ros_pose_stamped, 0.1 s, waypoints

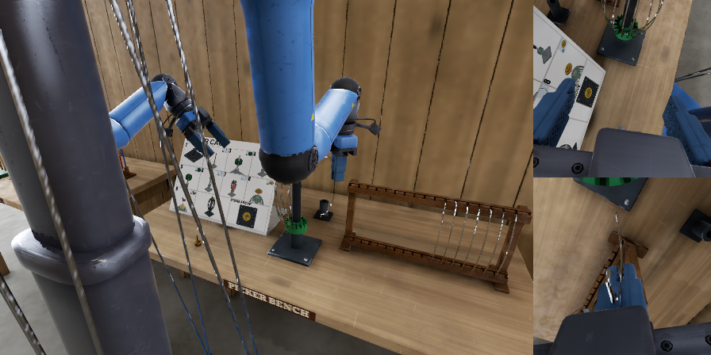R 429 -255 986, 0 0 -100, 82 58 0, 5. L 354 83 1056, 6 -67 -74, -100 -9 0, 94. Base. Camera -331 -381 1309, 84 38 -40, 40 -92 -3
right_pose: {position: {x: 0.4290, y: -0.2552, z: 0.9860}, orientation: {x: -0.461, y: -0.887, z: -0.001, w: 0.002}}
right_gripper: {position: 0.0051}
left_pose: {position: {x: 0.3538, y: 0.0829, z: 1.0565}, orientation: {x: 0.689, y: -0.629, z: 0.265, w: 0.242}}
left_gripper: {position: 0.0940}
base: {forward: 0.0000, left: 0.0000, turn_left: 0.000}

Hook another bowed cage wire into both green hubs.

right_pose: {position: {x: 0.4568, y: -0.2310, z: 0.9871}, orientation: {x: -0.325, y: -0.946, z: -0.001, w: 0.001}}
right_gripper: {position: 0.0000}
left_pose: {position: {x: 0.3538, y: 0.0824, z: 1.0565}, orientation: {x: 0.691, y: -0.628, z: 0.265, w: 0.242}}
base: {forward: -0.0001, left: 0.0003, turn_left: 0.000}
